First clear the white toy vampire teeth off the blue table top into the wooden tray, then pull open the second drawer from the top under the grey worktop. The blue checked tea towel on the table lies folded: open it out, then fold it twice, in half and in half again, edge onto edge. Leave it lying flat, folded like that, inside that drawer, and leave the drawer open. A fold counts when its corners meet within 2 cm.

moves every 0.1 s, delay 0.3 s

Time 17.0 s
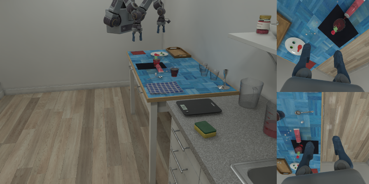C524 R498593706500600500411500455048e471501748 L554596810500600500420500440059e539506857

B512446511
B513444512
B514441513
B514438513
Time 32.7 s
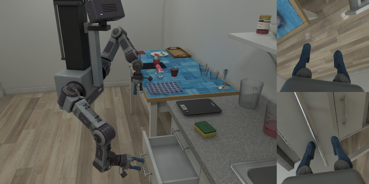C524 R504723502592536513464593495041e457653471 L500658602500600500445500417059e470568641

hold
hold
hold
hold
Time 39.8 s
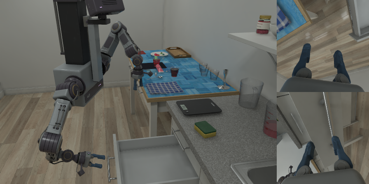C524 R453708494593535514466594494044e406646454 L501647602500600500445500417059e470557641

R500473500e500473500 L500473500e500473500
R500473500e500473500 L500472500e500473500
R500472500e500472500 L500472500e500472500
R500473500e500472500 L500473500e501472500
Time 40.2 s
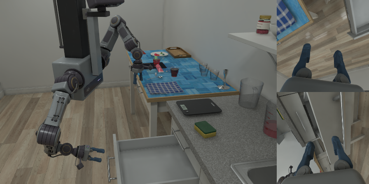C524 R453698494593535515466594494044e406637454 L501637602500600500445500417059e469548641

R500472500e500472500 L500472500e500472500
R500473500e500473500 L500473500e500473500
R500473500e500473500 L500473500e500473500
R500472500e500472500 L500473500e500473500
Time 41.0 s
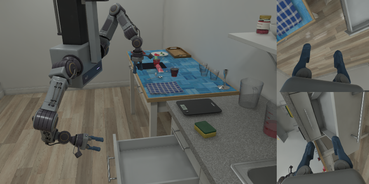C524 R453680494593535514466594495044e406618454 L501618602500600500445500417059e469530641

R500472500e500472499 L500472500e499473500
R500473500e500473500 L500473500e500473500
R500473500e500473500 L500473500e500473500
R500473500e500473500 L500473500e500473500
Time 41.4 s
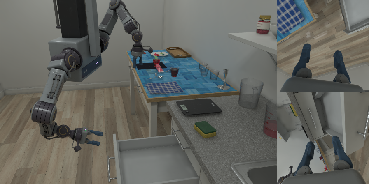C524 R453671494593535514466594495044e406610454 L501610602500600500445500417059e469521641

R500474500e500473500 L500473500e500473500
R500474500e500474500 L500474500e501473500
R500474500e501473500 L500474500e501473500
R500472500e501472500 L500473500e500473500
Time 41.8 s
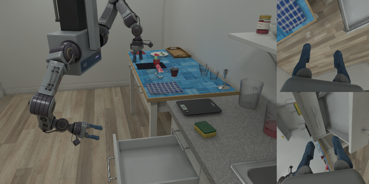C524 R453662494593535514466594495044e406601454 L501601602500600500445500417059e469512641

R500473500e500473500 L500473500e500473500
R500473500e500473500 L500473500e500473500
R500474500e500474500 L500474500e501473499
R500476500e500475501 L500476500e502474499
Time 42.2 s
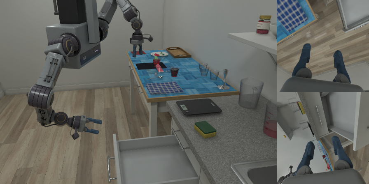C524 R453653494593535514466594495044e406592454 L501592602500600500445500417059e469503641

R500479500e501477503 L500479500e504475499
R500484500e501482502 L500484500e504480499
R500489500e500488501 L500489500e502487499
hold
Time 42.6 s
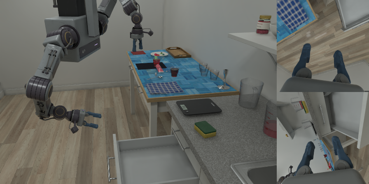C524 R453645494593534515466594494044e406584454 L501584602500600500445500417059e469495641

hold
hold
hold
R505501509494491501500e500493496 L501507502500503500500
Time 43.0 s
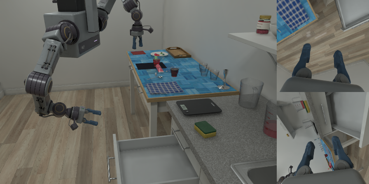C524 R453643494593534514466594495044e406581454 L501581602500600500445500417059e470491641

R510502520486480501500e504487492 L501515503500506500500
R517503531477467502500e511480487 L502526505500510500500
R520504539471458502500 L502532506500512500497
R522505544467453502500 L502536507500514500500
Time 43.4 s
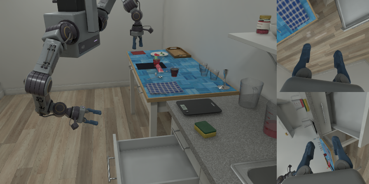C524 R454643496591536520466593486044e407579454 L501583602500600500442500418059e471492640

R522506546466450502500 L502538508500515500495
R521506546465449503500 L502538508500515499500
R521506545465448503500 L503538508500515499500
R520506544465448503500e552490502 L503538508500515499500
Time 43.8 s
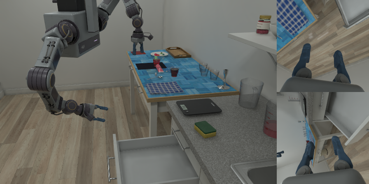C524 R461645510575549545482580443044e414573449 L501595604499600500431500428059e479496639

R521506543464448503500e568493512 L503539508499515500500
R521506541464448503500e583493525 L503539508499515500496
R523505539463448502500e597489543 L503538508500515500494
R524505537463449502500e602485563 L503538508500515499500
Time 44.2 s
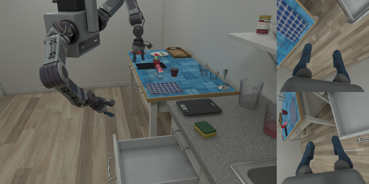C524 R468648525543571556522552418044e430570450 L502608607500600500420500441054e487503637

R526504536462450501500e598481583 L502538508500515499500
R527504536462450501500 L502539508500515499500
R526503536463451501500 L502537508500514499497
R523501532468458501500 L502532507499513500500
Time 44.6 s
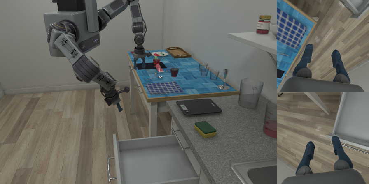C524 R474650539513591540568521430044e460567467 L503621609500600500411500455048e494512635

R517499526474467501500 L502525506499510500500
R511499516483479501500 L501516503
hold
R502499503496496500500 L500503500500501499500
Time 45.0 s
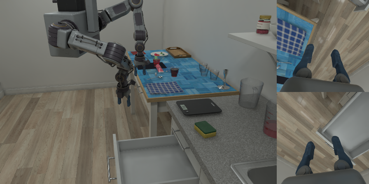C524 R482651549501600508595502467044e477561500 L504632612500600500405500469045e499521634

hold
hold
hold
B501502501
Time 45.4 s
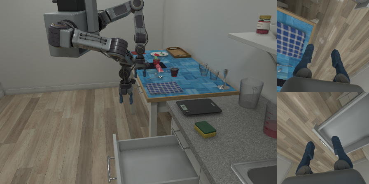C524 R483651551500600500597500476044e478560508 L504634612500600500404500471045e500523634

B503509505
B506518511
L501499502 B509528516
B512537521
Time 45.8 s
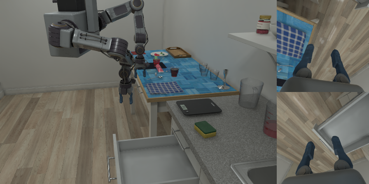C524 R484651552500600500597500477044e479560510 L504634613500600500404500471045e500523635

B514545525
B516551529
B518557533
B519561535
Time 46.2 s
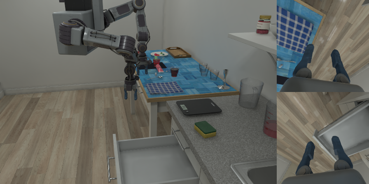C524 R492651571500600500599500483044e491560527 L509634632501600500406501465045e504522654

B520564537
B520565537
B520565537
B520563536
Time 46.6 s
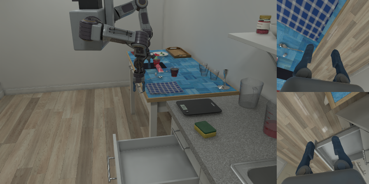C524 R505651602500600500600500493044e508560559 L515634666501600500410501456045e508522686

B519560535
B517555533
B516550529
B514543525
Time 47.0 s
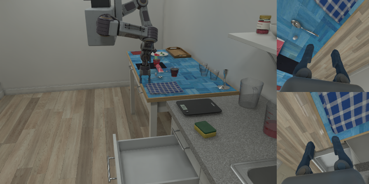C524 R515651637500600500600500504044e522560594 L518634701501600500416501446045e508522721

B511535520
B508526515
B506517510
B503508505
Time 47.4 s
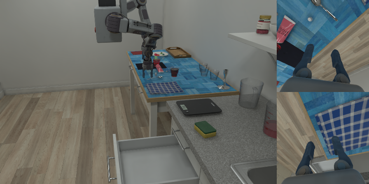C524 R519651662500600500599500512044e530560620 L517634726501600500420501439045e506522745

hold
hold
hold
hold
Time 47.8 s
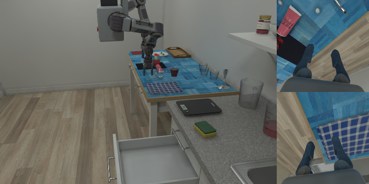C524 R520651668500600500599500514044e531560626 L517634732501600500422500438045e505522751

hold
R502512501500500501500
R504525502500499501500
R505538504500499502500
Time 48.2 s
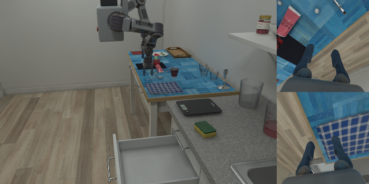C524 R520651668500600500599500514044e531560626 L517634732501600500422500438045e505522750

R507543504500499502500
R506537503500499502500
R504527502
R502519501
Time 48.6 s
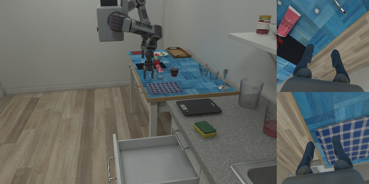C524 R521661669498600500599502515044e528566629 L517634732501600500422501438045e505522750

R501514501
R500509500
hold
hold
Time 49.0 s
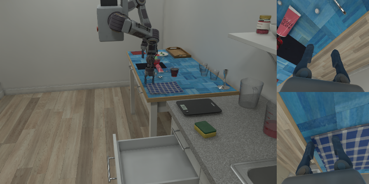C524 R522669669496600499599504516044e525571631 L517634732501600500422501438045e505522750

hold
R501501500500500500491
R502501500500500500482
R504501500500500501500
R506501500500500501475
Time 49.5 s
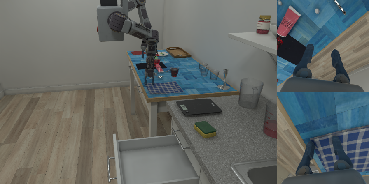C524 R522670670497600500599503516044e524572631 L517634732501600500422501438045e505522750

R505501500499500502500
R505501501499500502490
R505501501499500503490
R506501501500500502491
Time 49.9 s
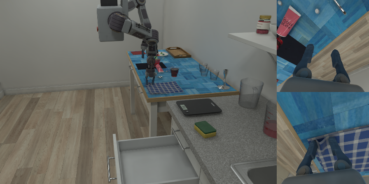C524 R524670670496600500599504516020e524572631 L517634732501600500422501438045e505522750

R507502501500500502491
R507502501500500501491
R506502501500500501494
R504502500
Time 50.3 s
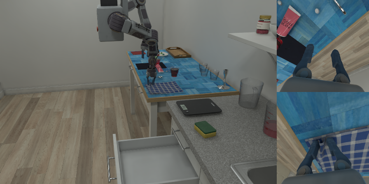C524 R526670670494600499599506516013e523572632 L517634732501600500422501438045e505522750

R503501500500500500495
hold
hold
hold
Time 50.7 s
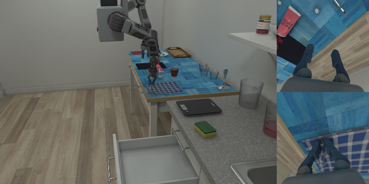C524 R527671670493600499599507516003e523572633 L517634732501600500422501438045e505522750

hold
hold
hold
hold
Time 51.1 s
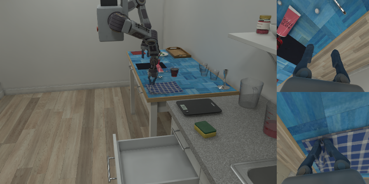C524 R527671670493600499599507516002e523572633 L517634732501600500422500438045e505522750

R501496498 L500505488500504500500
R503490496 L501510475500508500500
R505483493 L502517459500512500500
R507479489500502500500e515486483 L502521449500515500500
R511479484500509499500 L502523442500516501500
R515482478499516499500 L501523438499516501500
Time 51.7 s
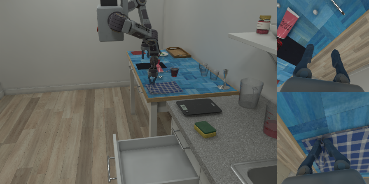C524 R528669670493600499599507516002e525570631 L517636727500600500418501442045e509525746

R518486472499523498500 L502523436499515500500
R521489468499528498500 L502522435499514500500
R522490465499531498500 L502521435500513500500
R523491465500532498500 L502520435500513500500e506527449
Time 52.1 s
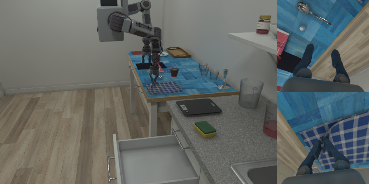C524 R532663664495600500600505505002e530566623 L518643709500600500410500457045e518534730

R523491465500532497500 L502520437500513499500e501527451
R522492466499531497500 L501520438499512499500e498530456
R519492470499526498500 L501517446499510500500e496529465
R515494476499521498500 L501513457499508500500e495524475
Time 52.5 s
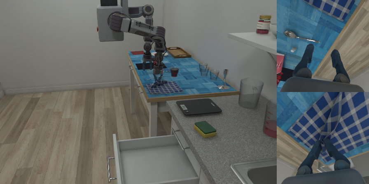C524 R539659653497600500595503470002e534563611 L519650688499600500404500472045e521543712

R510496486500513499500 L501508474e496516486
Le498509494
hold
hold
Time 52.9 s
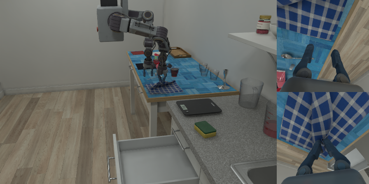C524 R545657644500600500583500444002e535562603 L520656671500600500401499483045e520551702

hold
hold
hold
hold
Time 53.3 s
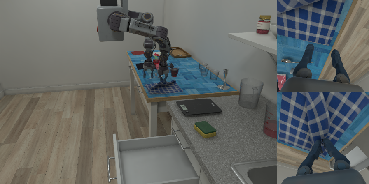C524 R546657643500600500581500441002e535562602 L520657669500600500401500484045e520552702

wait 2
L501510499e499512503
L501520499500499501500e497524503
L501529498500498501500e494531500
L501530499500497501500e493530497
L501525499e493525497
L500519499e494519499
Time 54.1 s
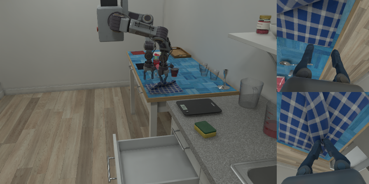C524 R546656643500600500581500441002e535562602 L521662669499600499401499483045e519558702

L500514500e495515501
L500511500500500500500e496513502
L500507500
hold
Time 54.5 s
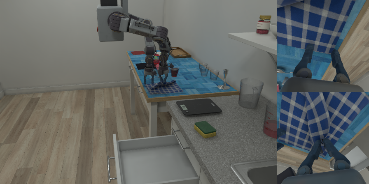C524 R546656643500600500581500441002e535562602 L521669668498600499402498481045e517565702

hold
hold
hold
hold
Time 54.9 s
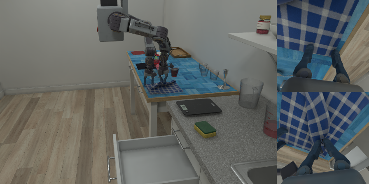C524 R546657643500600500581500441002e535562602 L521671668498600500402498481045e516567702

hold
L501501500500500500491
L502501501500500501482
L504501501
L505500501500500501490
L505501501500500501490
L506501501500500501490
L507501501500500501490
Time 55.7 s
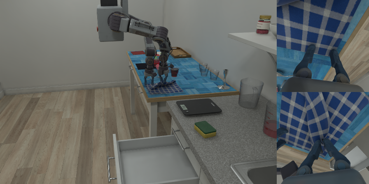C524 R546656643500600500581500441002e535562602 L522671669498600500402498481029e516567702

L507502501499500501490
L506502501499500501490
L506501501500500501490
L505502501500500501493
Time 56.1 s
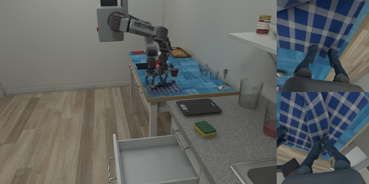C524 R546657643500600500581500441002e535562602 L524671669497600500402497481020e516567702

L504501501
L502501500500500500495
hold
hold
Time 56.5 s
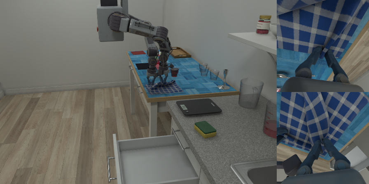C524 R546657643500600500581500441002e535562602 L526671669496600499402496481005e516567701

hold
hold
hold
hold
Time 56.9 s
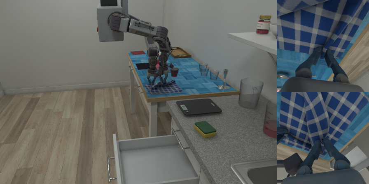C524 R546657643500600500581500441002e535562602 L526671669496600499402496481003e516567701

hold
hold
R502493494500511499500 L503490502500500498500
R505485488501522498500 L506478504500501496500
R509477481502534497500e499493469 L509466505501501495500
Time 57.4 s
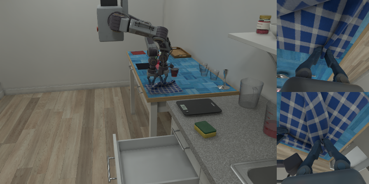C524 R546657643500600500581500441002e535562602 L526671669496600499402496481002e516567701

R511473477503541496500 L510459506501502494500
R513470475503544495500 L512456507502502493500
R514468475505545494500 L514454509502502491500e508463515
R517465476507545493500 L519452512502501490500
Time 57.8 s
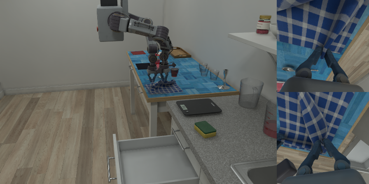C524 R548650638503600502559499419002e535560594 L528662671501600500402501482002e519559704

R519462475509545492500 L523450515502501488500
R522458476512545490500 L529447517502501486500
R525456476514544488500 L532446519503501484500
R526455476515543487500 L535445521503500482500
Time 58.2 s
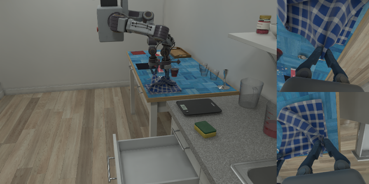C524 R553639630512599505512503401002e533555581 L534647675513599502402513484002e521546710

R527454476516542486500e479487464 L536444521503500482500
R528453478516540485500e480489469 L537444521503500482500e491461517
R529452480516538485500 L538444521503500482500
R532451482516535485500 L540444521503500481500
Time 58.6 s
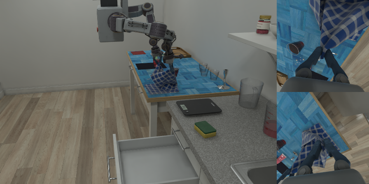C524 R562624622530595511465521409002e527550568 L545629681531595504406531485002e520531715

R534450485517532485500 L541444520503500481500
R537449489518528485500 L542443519503500481500
R539447492518524485500 L542443519503500481500
R540446494518521485500 L543443518502499481500e486477512
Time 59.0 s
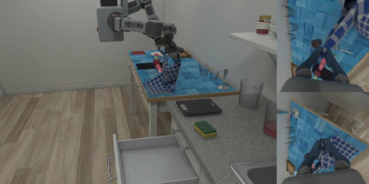C524 R572609616549586512438544435002e522546561 L557610688549587508414550487002e516519720

R542445496517518484500 L544443518502499481500e487481512
R543446498517517483500 L545444517502500481500e489484510
R544447499516515483500 L546445517503500481500e490486508
R547448500515513482500 L547447516503500480500e493491505
